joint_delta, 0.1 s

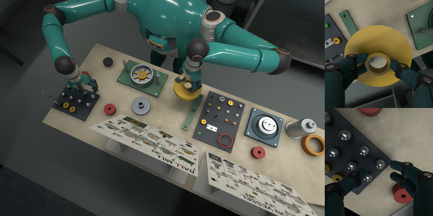R joints 103 67 -65 95 -85 96 96, 540 -227 77, 0 -1 -100, -71 71 0, 40, tips 0 -29 145, 12 28 146, -12 28 146. L joints 116 88 -59 129 -62 100 -48, 361 228 184, 0 0 -100, -50 -87 0, 37, tips 0 27 145, 12 -27 146, -12 -27 146. Torso joints 402. Base. Camera 756 271 917, -31 -13 -94, -39 92 0

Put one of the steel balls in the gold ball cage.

R483491494504484480505499t500500500i500500500m500500500 L500500500500501501500485t500477491i500519494m500519494 B500500500
